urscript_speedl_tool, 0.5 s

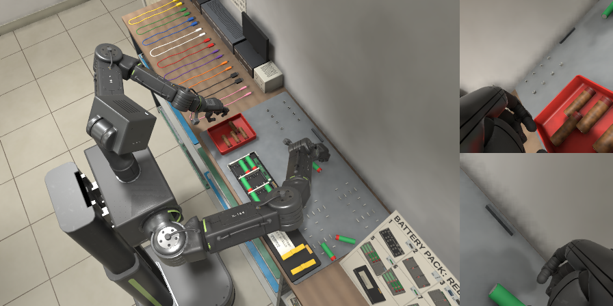R 220 1307 759, -1 100 -1, 80 1 60, 16, tips 14 19 91, 14 59 92, 5 36 62, -9 34 55, -18 33 50. L -135 1269 937, 10 99 4, -92 10 -39, 13, tips 14 -21 90, 14 -57 92, 5 -36 62, -9 -34 55, -18 -32 50. Base. Camera 1370, -6 85 52, 100 7 0

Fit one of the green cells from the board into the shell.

speedl(in_tool([-0.002, 0.001, 0.029, 0.00, 0.01, 0.00]), a=5) # right
rq_move(207) # right
set_thumb([0.002, 0.003, 0.000]) # right
set_index([0.000, 0.003, -0.002]) # right
set_middle([-0.002, 0.000, 0.001]) # right
set_ring([0.000, 0.000, 0.003]) # right
set_little([0.000, 0.001, 0.000]) # right
speedl(in_tool([0.000, 0.000, 0.000, 0.00, 0.00, 0.00]), a=5) # left
rq_move(216) # left
set_thumb([0.000, 0.000, 0.000]) # left
set_index([0.000, 0.000, 0.000]) # left
set_middle([0.000, 0.000, 0.000]) # left
set_ring([0.000, 0.000, 0.000]) # left
set_little([0.000, 0.000, 0.000]) # left
set_base([0.000, 0.000, 0.000])
